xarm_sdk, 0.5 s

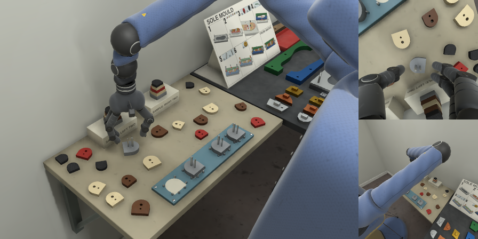R 712 68 85, 0 1 -100, 52 85 1, 65, tips 0 -44 177, 15 43 179, -15 43 178. Base. Camera -119 675 967, 55 -55 -63, -71 -71 1
arm.set_servo_cartesian([711.8, 68.5, 84.6, 179.6, 0.0, 148.5])
arm.set_gripper_position(363)
arm.move_thumb(0.0, -44.5, 176.8)
arm.move_index(15.2, 43.2, 178.5)
arm.move_middle(-15.2, 42.9, 178.1)
base.move(0.0, 0.0, 0.0)

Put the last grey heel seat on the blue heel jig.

arm.set_servo_cartesian([711.0, 67.0, 58.1, 179.5, 0.0, 149.0])
arm.set_gripper_position(367)
arm.move_thumb(0.0, -44.9, 176.8)
arm.move_index(15.2, 44.0, 178.6)
arm.move_middle(-15.2, 43.4, 178.2)
